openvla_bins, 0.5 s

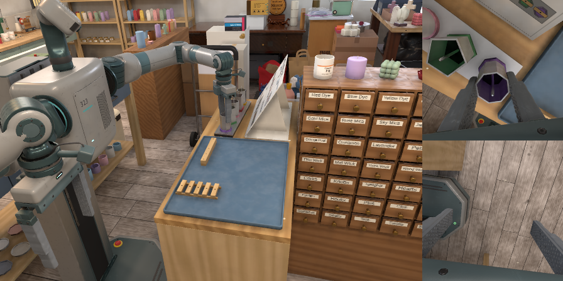R -290 193 651, 5 86 50, -18 50 -85, 128. L 65 -104 1439, 6 86 50, 44 43 -79, 46. Camera 715, -6 -86 -50

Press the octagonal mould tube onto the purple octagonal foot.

128 128 128 128 128 128 255 128 127 128 128 128 128 72
